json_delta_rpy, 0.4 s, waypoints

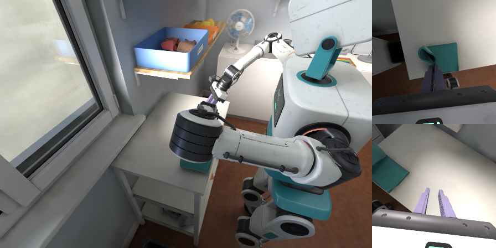R 447 -230 905, 44 24 -87, 48 -88 0, 28. L 398 59 901, 13 -9 -99, 0 -100 9, 5. Base. Camera 254 578 1545, 27 -70 -66, -94 -34 -2

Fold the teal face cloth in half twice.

{"right": {"position": {"x": 0.2, "y": 0.0, "z": -0.3}, "rotation": {"roll": -0.3, "pitch": -0.2, "yaw": -0.4}}, "left": {"position": {"x": 4.0, "y": -41.0, "z": -20.0}, "rotation": {"roll": 8.6, "pitch": 2.4, "yaw": 0.9}, "grip": 0.00}}
